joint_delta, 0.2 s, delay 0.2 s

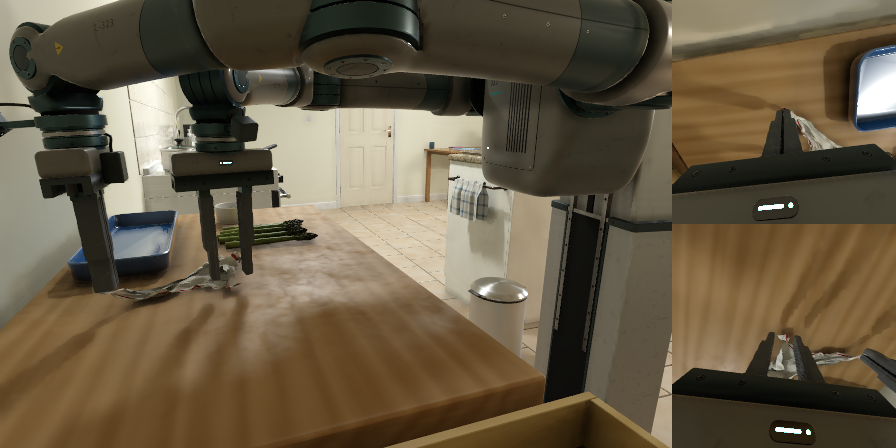R joints 92 -12 -95 58 -86 86 -42, 635 187 37, 0 0 -100, 93 36 0, 35. L joints 95 23 -101 53 100 -87 -139, 782 241 49, -3 -1 -100, 20 -98 0, 2. Torso joints 672. Base. Camera 539 742 235, -10 -96 -24, -99 11 -2

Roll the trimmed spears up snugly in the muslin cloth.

R490500494501493491501500 L500500500500500500500498 B500500500
